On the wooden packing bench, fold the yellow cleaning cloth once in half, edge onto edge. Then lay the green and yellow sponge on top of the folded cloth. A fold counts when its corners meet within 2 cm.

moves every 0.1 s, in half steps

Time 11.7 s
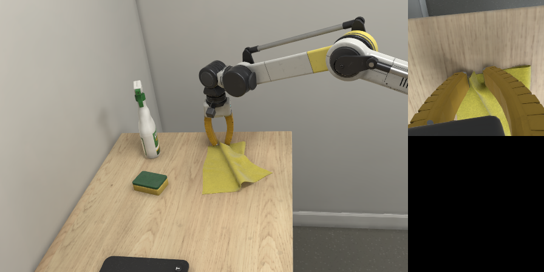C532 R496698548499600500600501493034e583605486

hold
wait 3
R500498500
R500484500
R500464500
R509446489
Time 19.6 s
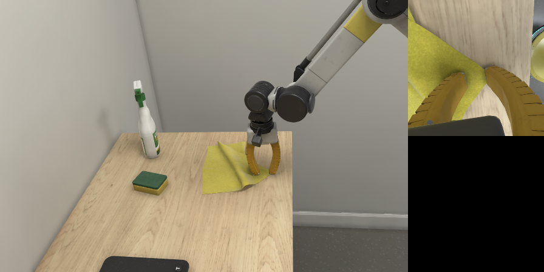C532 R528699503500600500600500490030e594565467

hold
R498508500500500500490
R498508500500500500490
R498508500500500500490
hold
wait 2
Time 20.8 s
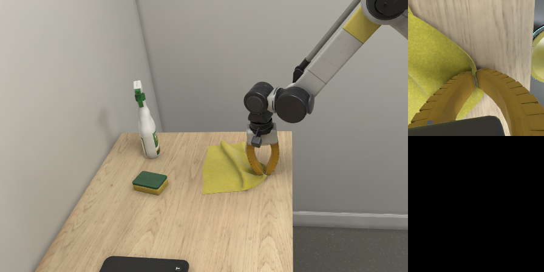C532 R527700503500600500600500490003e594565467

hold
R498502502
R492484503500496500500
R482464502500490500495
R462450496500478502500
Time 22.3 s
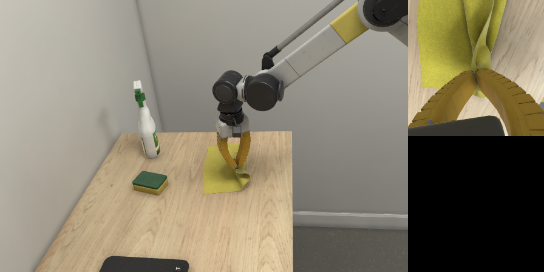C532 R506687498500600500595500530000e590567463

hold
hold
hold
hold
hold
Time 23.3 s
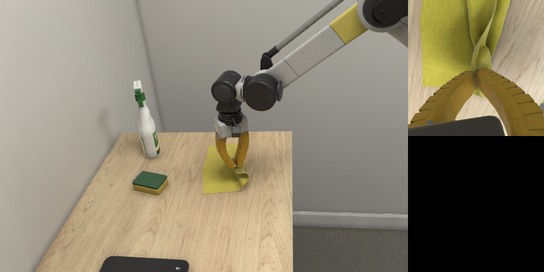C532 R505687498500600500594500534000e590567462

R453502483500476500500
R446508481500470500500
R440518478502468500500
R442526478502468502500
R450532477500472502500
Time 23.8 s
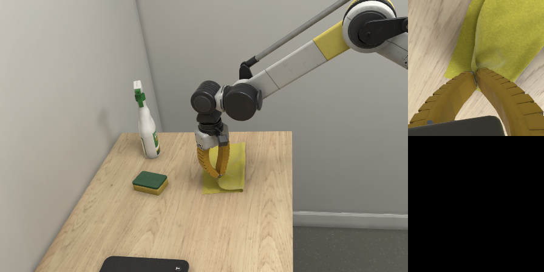C532 R490691492500600500582500557000e582577460

R462534482500480502500
R473536485500486502500
R487532489500492500500
R496518496
hold
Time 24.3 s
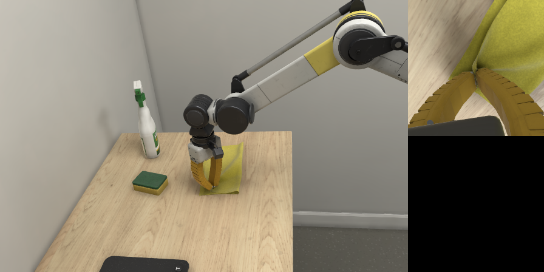C532 R486698490500600500576500565000e577585460

R500500500500500502500
hold
hold
R500500500500500500538
hold
hold
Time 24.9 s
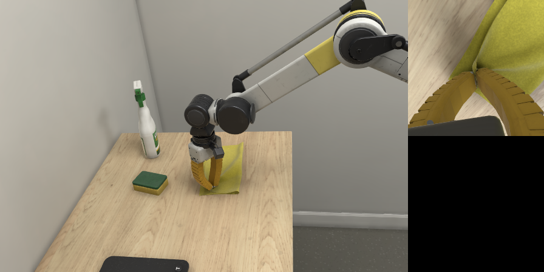C532 R486698489499600500576500565005e578584460

hold
hold
hold
hold
hold
hold
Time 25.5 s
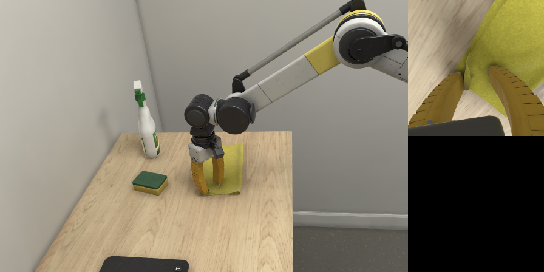C532 R486698489499600500576500565038e578584460

R485502488
R472502477
R463502468500500498500
R465500468
R467500473
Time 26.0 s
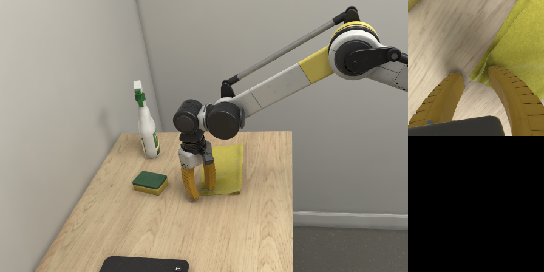C532 R478698483501600500576499565038e574589457

R472502477
R483506486
R494508495
R500506500
hold
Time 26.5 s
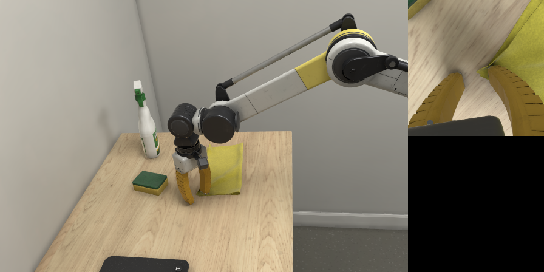C532 R475699481501600501576499565038e573593456

hold
hold
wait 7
R498482500498500500540
R498458500498500500540
R491436507500500502540
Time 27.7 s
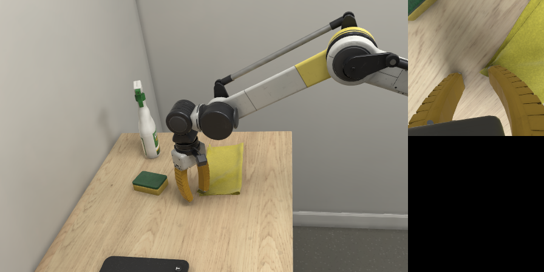C532 R475695481501600500576499565038e573591455

R481428512502498504540
R466446519507490511540
R455470524510480519523
R443484529514476525500
R436490536515476528500
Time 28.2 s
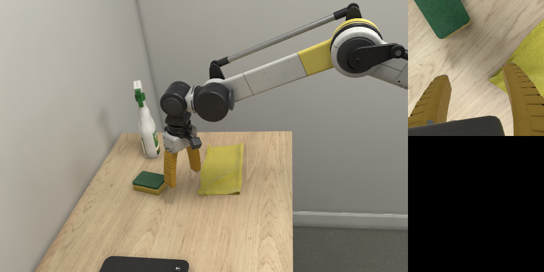C532 R466683486489599505568504573079e575587455

R432492536515476528500
R430490535513476527500
R432490536513476527500
R432492536513476527500
R439498532514478525500
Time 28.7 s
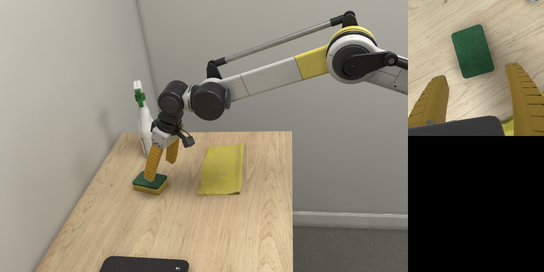C532 R448681495465593512549508587085e573593458

R449506527512482521500
R462518520507490513500
R470526515503496506500
R483520508
R494508503
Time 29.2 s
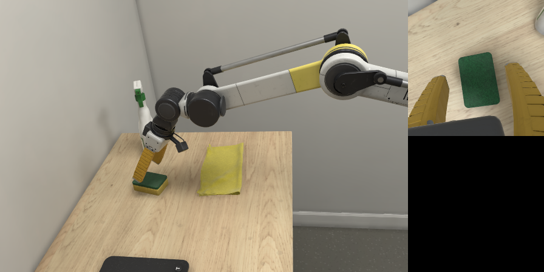C532 R438685500455589513541507591085e571603460

hold
hold
R496518500
R496532502
R494540501502500502500
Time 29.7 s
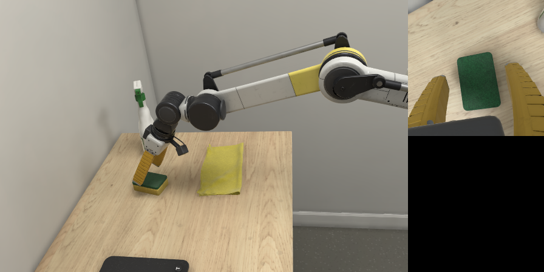C532 R438688500455588513541507591085e570605460

R496542502
R496540500
R496532500500500502500
R498520500
hold
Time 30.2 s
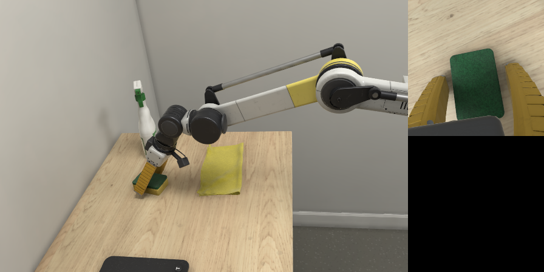C532 R437697500453587514541507591085e569611460

hold
hold
R500500500500500500463
hold
hold
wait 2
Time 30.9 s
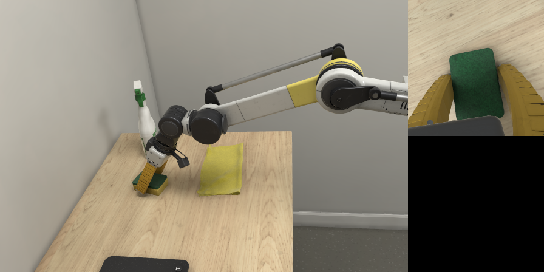C532 R437697500453587514541507591055e569611460

hold
hold
hold
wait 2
R502482500
R506462501
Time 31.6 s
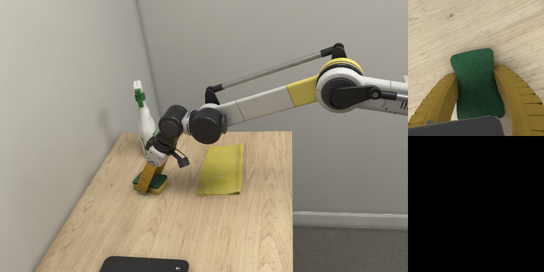C532 R437696500453587514541507591050e569610460

R520446504
R531440509
R541448512
R543462510
R527482507
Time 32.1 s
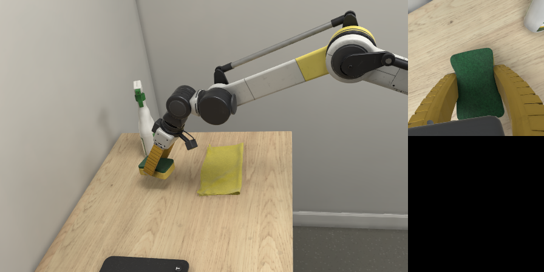C532 R445683502453587514541507591050e575591461

R510494503500500498500
hold
hold
hold
R531500509
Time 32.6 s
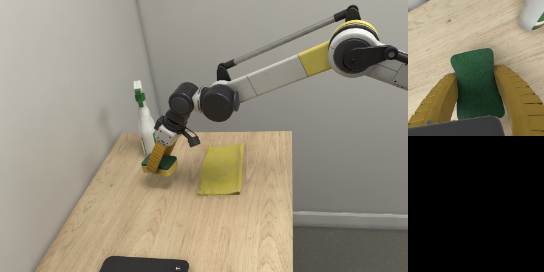C532 R446682502453587514541507591050e575590461

R565500516
R594496523
R604496524
R610500529
R610498529
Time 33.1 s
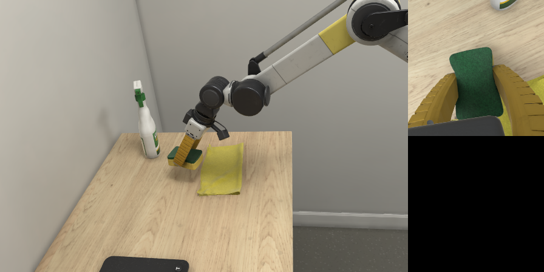C532 R470681508453587514541507591050e586572463

R608498529
R602502526
R580520520
R557540514
R531552509
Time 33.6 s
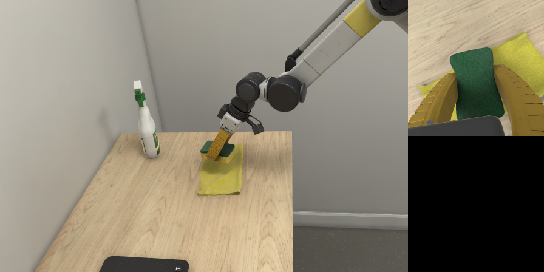C532 R493685514453587514541507591050e595564467

R516556506
R506548503
R502538500
R500520500
R500506500
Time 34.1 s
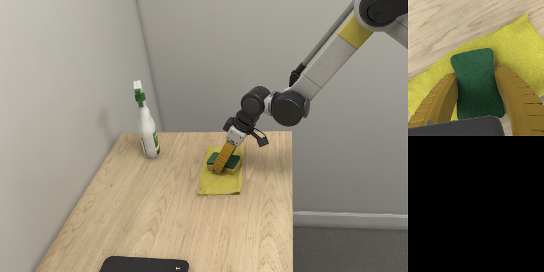C532 R495696515453587514541507591050e592569470

hold
hold
R500500500500500500530
hold
hold
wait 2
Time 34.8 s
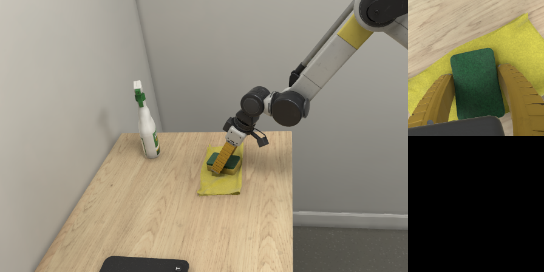C532 R495696515453587514541507591078e592569470

hold
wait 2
R500498500
R500480500
R500458500
R504438496
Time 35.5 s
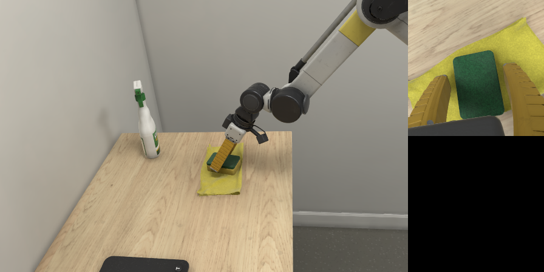C532 R495692515454587514541507591080e593567469

R511424495
R519418490
R527416487
R536418481
R540422480
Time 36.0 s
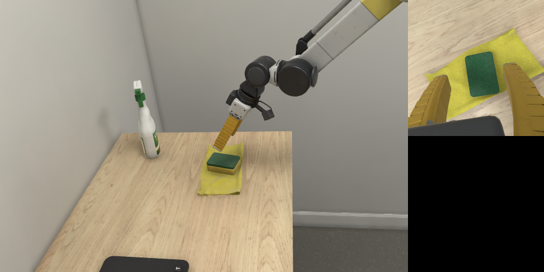C532 R500671512454588514541507591080e606552462

R534440483
R523458488
R513480495
hold
R500500500
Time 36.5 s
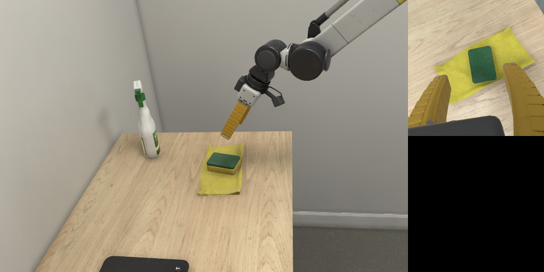C532 R506661509453587514541507591080e614546458

hold
R498502500
R489518505
R479538510
R466560517
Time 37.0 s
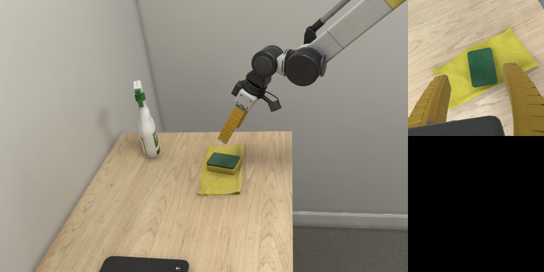C532 R503666511453587514541507591080e611548459

R462572520
R464574519
R475566514
R483558506
R489550505
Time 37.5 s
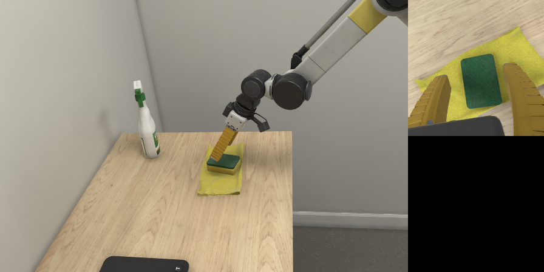C532 R495684514453587514541507591080e598561466

R492548503
R496550504
R498546502
R500538500
R500524500
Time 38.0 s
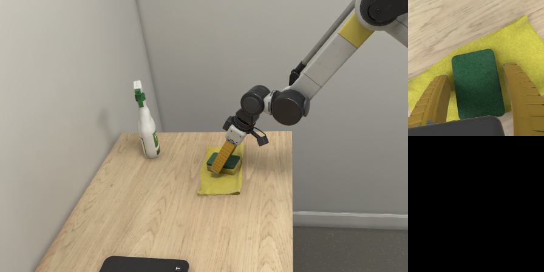C532 R495696515453587514541507591080e592569469

R500508500
hold
hold
R500500500500500500468
hold
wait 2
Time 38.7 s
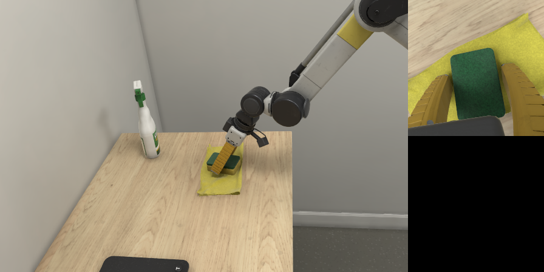C532 R495696515453587514541507591066e592569470

hold
hold
hold
hold
R499478506
R497458514
